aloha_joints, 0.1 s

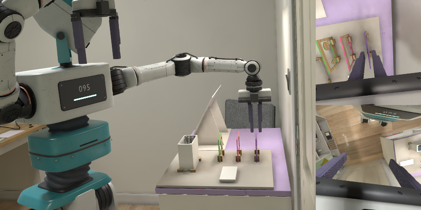R joints 141 17 -82 81 -41 115 -101, 300 -55 1348, 0 0 -100, 0 100 0, 128. L joints 106 65 -117 53 103 -84 -82, 476 611 977, 0 0 -100, 92 39 0, 21. Torso joints 406. Base. Camera 1144 -856 1396, -62 77 -18, 79 61 -9
[1.851, 1.140, -2.046, 0.918, 1.798, -1.470, -1.437, 0.16, 2.460, 0.298, -1.433, 1.419, -0.712, 2.005, -1.757, 1.00, 0.406, 0.000, 0.000, 0.000]

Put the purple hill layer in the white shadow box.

[1.823, 1.149, -2.042, 0.935, 1.799, -1.442, -1.428, 0.16, 2.460, 0.299, -1.433, 1.419, -0.713, 2.005, -1.757, 1.00, 0.406, 0.000, 0.000, 0.000]
